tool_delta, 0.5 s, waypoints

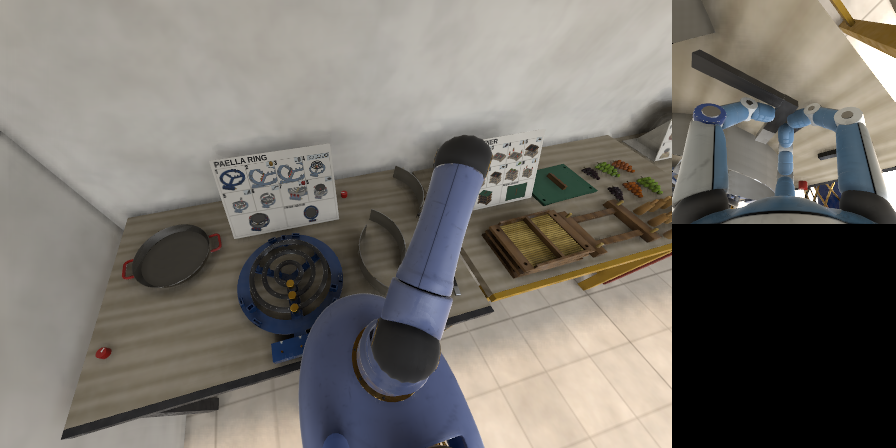R 348 772 519, -16 99 -4, 40 2 -92, 13, tips 0 -20 133, 8 8 131, -9 8 130. Base. Camera 808, 0 81 59, 100 0 0

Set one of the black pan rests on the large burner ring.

R384428444518469418487t500509495i499492497m501494498 B500500500
